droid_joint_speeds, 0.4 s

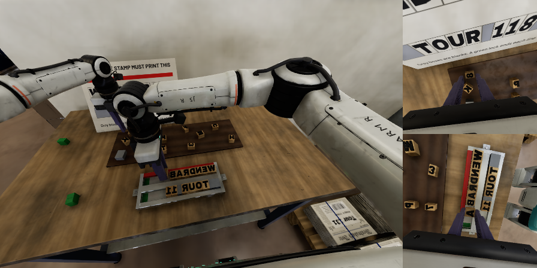R joints 96 -4 -96 82 -80 86 -8, 383 88 62, -7 -3 -100, -100 -5 7, 29. L joints 94 26 -100 50 98 -86 23, 620 255 56, 0 0 -100, -1 -100 0, 37. Torso joints 355. Base. Camera 150 -10 465, 69 -9 -72, -12 -99 0

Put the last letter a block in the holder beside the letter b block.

[-0.03, -0.02, -0.13, 0.00, -0.02, -0.12, 0.00, 0.82, -0.05, -0.01, 0.00, -0.02, -0.01, 0.05, -0.03, 0.71, 0.000, 0.000, 0.000, 0.000]
